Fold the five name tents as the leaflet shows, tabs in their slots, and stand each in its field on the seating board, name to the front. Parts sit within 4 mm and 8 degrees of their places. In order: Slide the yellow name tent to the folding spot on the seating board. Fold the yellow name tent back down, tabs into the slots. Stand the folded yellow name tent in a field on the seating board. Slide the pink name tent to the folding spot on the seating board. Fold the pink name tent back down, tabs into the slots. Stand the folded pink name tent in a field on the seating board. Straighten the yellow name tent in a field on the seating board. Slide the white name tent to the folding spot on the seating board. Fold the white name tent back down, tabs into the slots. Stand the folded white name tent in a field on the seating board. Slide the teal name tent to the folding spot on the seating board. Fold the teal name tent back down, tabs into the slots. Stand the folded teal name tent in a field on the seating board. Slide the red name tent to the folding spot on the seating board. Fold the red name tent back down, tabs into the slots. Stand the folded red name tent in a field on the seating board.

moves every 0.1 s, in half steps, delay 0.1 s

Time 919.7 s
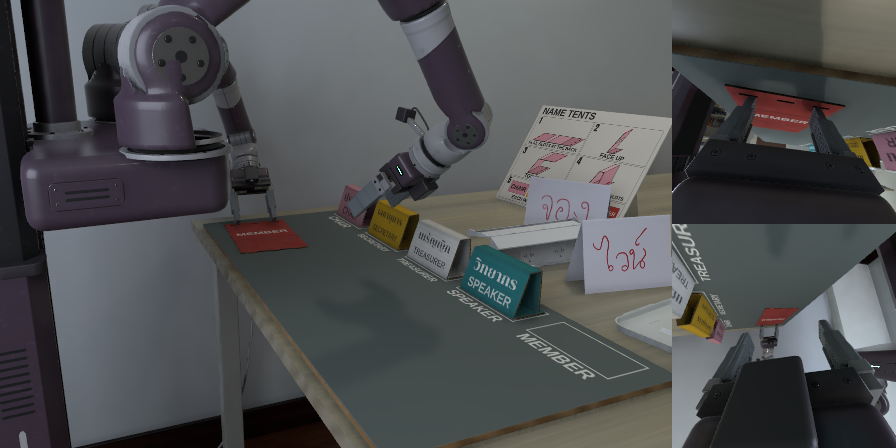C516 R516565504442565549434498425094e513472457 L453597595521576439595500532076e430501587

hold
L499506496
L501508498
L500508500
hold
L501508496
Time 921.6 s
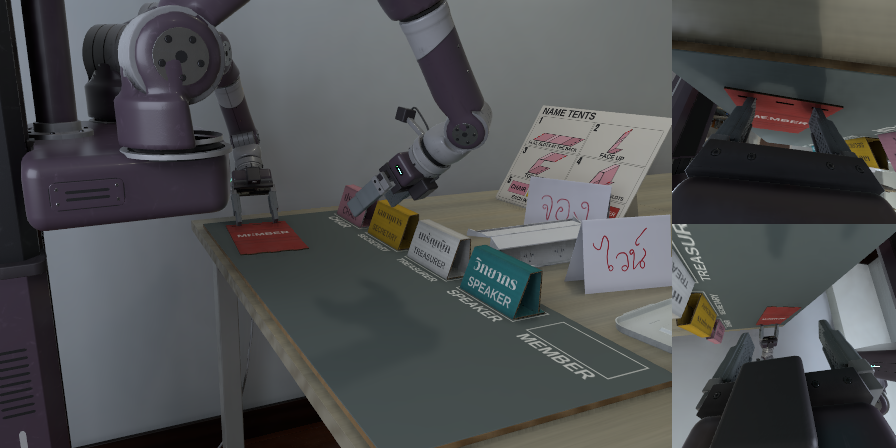C516 R516565504442566549434497425094e513472457 L455597592518577439596499528076e433499585

L519506452500514500500
L518506449499514502500
L518504449497514503500
L516504448497514503500
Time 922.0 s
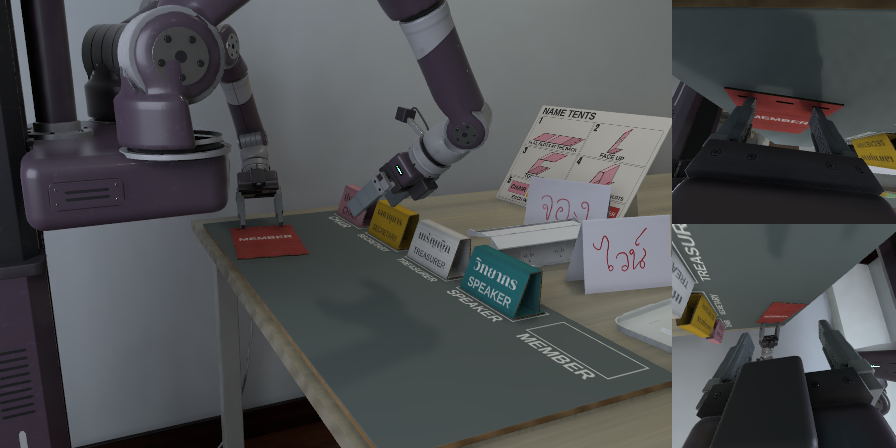C516 R516565504442566549434497425094e513472457 L459597585514577438598499520076e437496583

L513504450499514502500
L514504448499514502500
L515504450497514503500
L514506454497514503500
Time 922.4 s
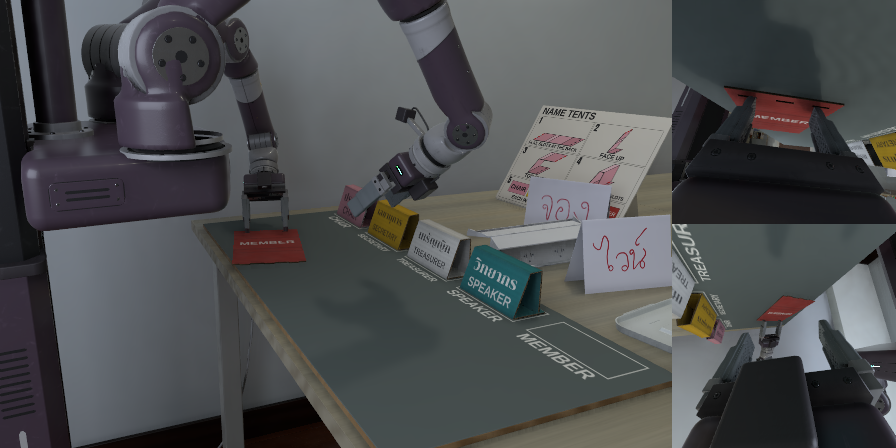C516 R516565504442566549434497425094e513472457 L463597575507577437600499510076e444493579

L514506454499516502500
L515504450499516502500
L514504448499516504500
L511504449499516504500
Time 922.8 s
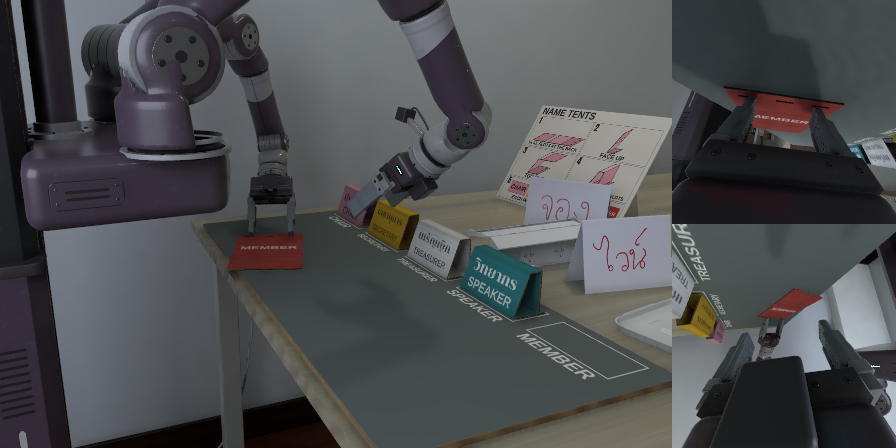C516 R516565504442566549434497425094e513472457 L466597566501577436600499499075e450491575

L508502448499518502500
L507502449499518502500
L506504451499518502500
L507504454499518502500
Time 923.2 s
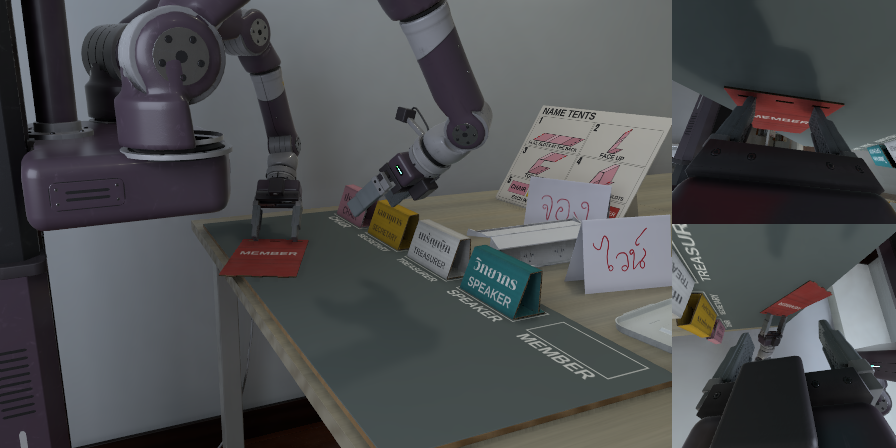C516 R516565504442566549434497425094e513472457 L469597557493577437599499487076e456490570

L506504451497518503500
L509504450499518504500
L507506449499518502500
L506506451499518502500
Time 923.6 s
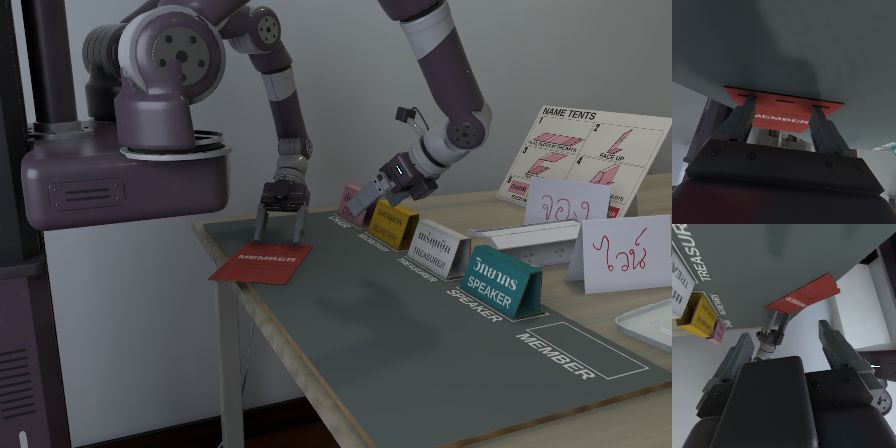C516 R516565504442566549434497425094e513472457 L471597548485577438597499475075e461489564

L504506451499516502500
L506506453499516502500
L504506457499516502500
L504506463501514504500
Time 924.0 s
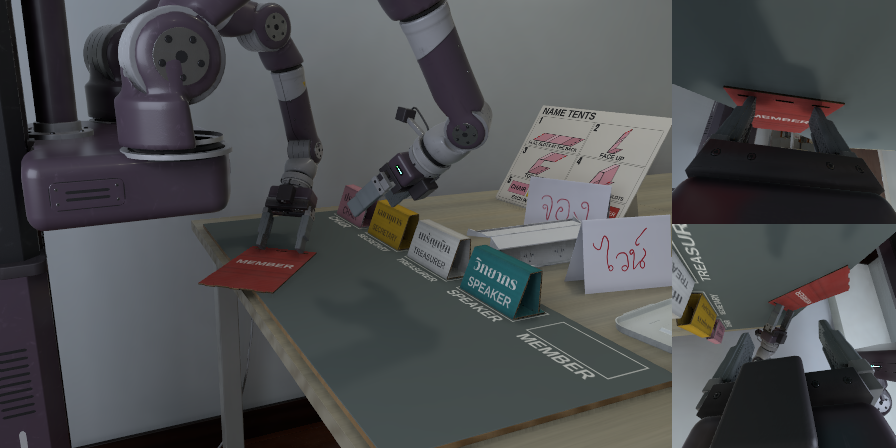C516 R516565504442566549434497425094e513472457 L472597541479577440594499465075e465488559

L502506469501510504500
L500506477501506503500
L497504484499504502500
hold
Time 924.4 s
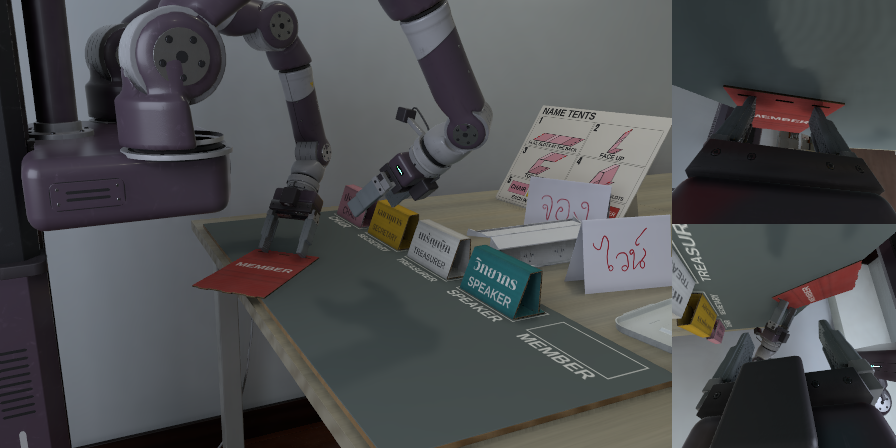C516 R517565504442565549434497425094e513472457 L474597536474577442591499458076e469488555

L498506495
hold
L497502497
L497492497
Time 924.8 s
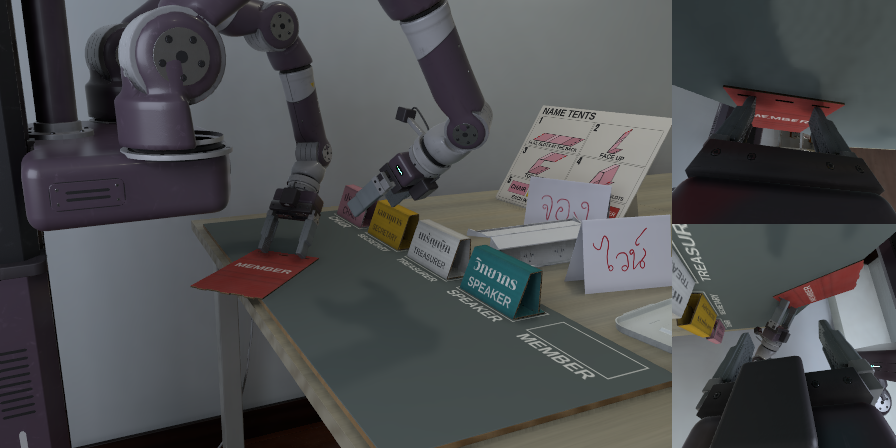C516 R516564504442565549434498425094e513471457 L474597535474577441591499458076e469488554

L497476497
L496456499501500498500
L492444497500498494460
R495502502 L485450495498494482460
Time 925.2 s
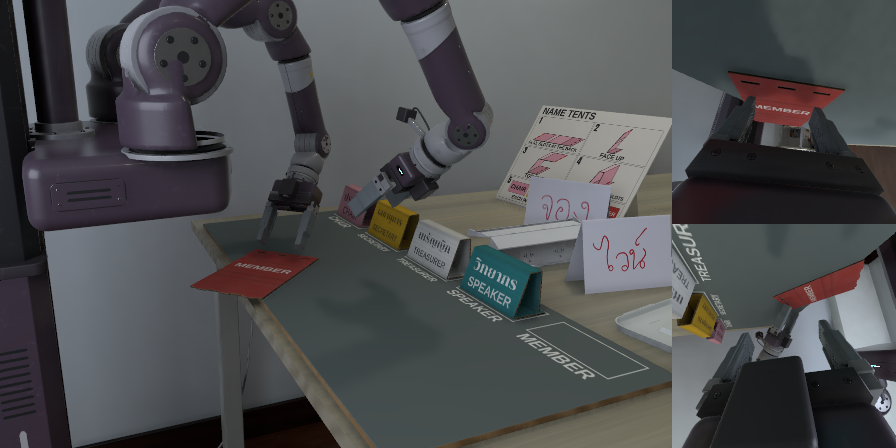C516 R517565504442565549434497425094e513471457 L473591534474577442591498458076e468483554

R492504510502498501500 L477462494495492473460
R488506517502496501500 L470472496493492466487
R486508523502496501500 L469476498493492466500
R482510528504496501500 L468478495495490466500
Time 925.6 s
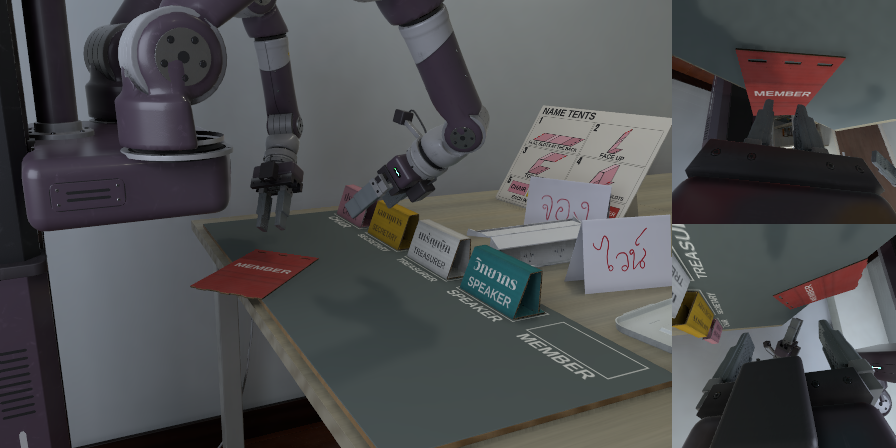C516 R515566507441565548436498424094e513474459 L467583534497578437590475464030e455471557

R478510533505494504500 L467478491495490466500
R477512535505494504500 L465480490495492466500
R478512533505496504500 L467480491495492466500
R481512531506496502500 L467478491493492466500
